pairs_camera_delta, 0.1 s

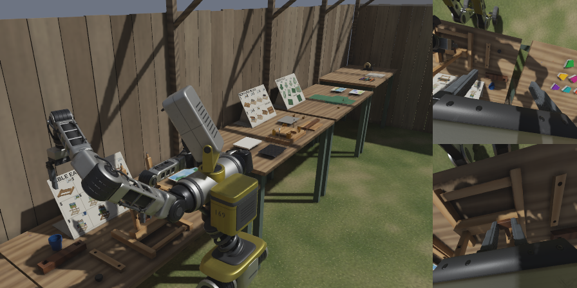R -309 326 1565, -13 88 47, -59 31 -75, 27. L -487 116 1200, 0 93 38, -61 30 -73, 110. Base. Camera 1036, 0 -93 -38

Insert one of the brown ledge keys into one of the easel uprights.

R: position x=-3 y=+0 z=+4 rotation rx=-0.3 ry=+0.1 rz=+0.1 grip=-27 | L: position x=+0 y=+0 z=+0 | base forward=+0 left=+0 turn_left=+0.0
